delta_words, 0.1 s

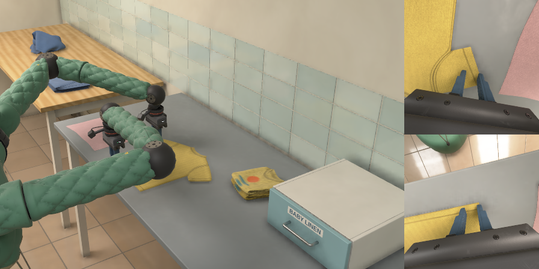R -348 1006 1759, 0 100 0, -56 0 83, 25. L -193 1006 1949, 0 100 0, -56 0 83, 26. Base. Camera 1020, 0 45 89, 100 -1 0

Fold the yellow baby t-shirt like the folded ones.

R right 1 down 3 near 1 tipleft 1 close 4 L right 1 down 3 near 1 tipleft 1 close 5
